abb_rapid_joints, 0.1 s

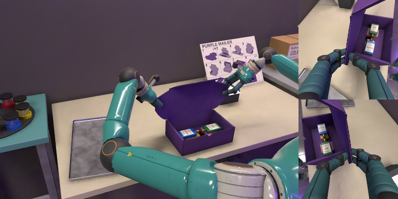R joints 88 59 -34 78 96 -75 48, 664 -163 172, 28 61 -74, 95 -30 11, 0, tips 0 -6 144, 12 9 145, -12 9 146. L joints 86 58 -30 78 -86 78 -132, 662 163 172, 28 -61 -74, -95 -30 -11, 0, tips 0 8 145, 12 -7 147, -12 -8 147. Torso joints 381. Base. Camera -205 536 713, 82 -31 -48, -36 -93 -1
T_ROB_R: MoveAbsJ [87.7,59.1,-33.6,77.9,96.3,-75.4,47.8], vmax, fine, tool0;
T_ROB_R: g_MoveTo 0.0;
T_ROB_R: Set_thumb [0.0,-6.5,144.2];
T_ROB_R: Set_index [11.5,8.5,145.3];
T_ROB_R: Set_middle [-11.5,8.8,146.4];
T_ROB_L: MoveAbsJ [86.0,57.5,-29.8,78.2,-86.1,77.6,-131.9], vmax, fine, tool0;
T_ROB_L: g_MoveTo 0.0;
T_ROB_L: Set_thumb [0.0,7.7,145.1];
T_ROB_L: Set_index [11.5,-7.0,146.6];
T_ROB_L: Set_middle [-11.5,-7.5,147.0];
Set_torso [380.7];
Set_base [0.0,0.0,0.0];

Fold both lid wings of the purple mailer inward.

T_ROB_R: MoveAbsJ [84.7,63.2,-34.7,91.7,87.2,-68.7,72.1], vmax, fine, tool0;
T_ROB_R: Set_thumb [0.0,2.7,139.8];
T_ROB_R: Set_index [11.5,2.8,143.3];
T_ROB_R: Set_middle [-11.5,-1.8,141.9];
T_ROB_L: MoveAbsJ [82.1,62.0,-30.8,92.8,-95.1,70.6,-107.5], vmax, fine, tool0;
T_ROB_L: g_MoveTo 0.4;
T_ROB_L: Set_thumb [0.0,-5.0,139.0];
T_ROB_L: Set_index [11.5,1.0,143.3];
T_ROB_L: Set_middle [-11.5,4.2,142.1];
Set_base [-0.2,0.0,0.0];
